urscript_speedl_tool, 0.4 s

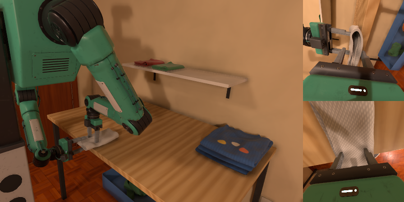R -299 556 992, -5 100 -6, 70 -1 -72, 66. L -342 573 958, 69 4 72, -3 100 -3, 51. Base. Camera 584, 1 32 95, 100 -4 0

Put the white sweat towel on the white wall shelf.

speedl(in_tool([0.000, 0.000, 0.000, 0.00, 0.00, 0.00]), a=5) # right
rq_move(102) # right
speedl(in_tool([0.000, -0.002, 0.000, 0.00, 0.00, 0.00]), a=5) # left
rq_move(156) # left
set_base([0.000, 0.000, 0.000])
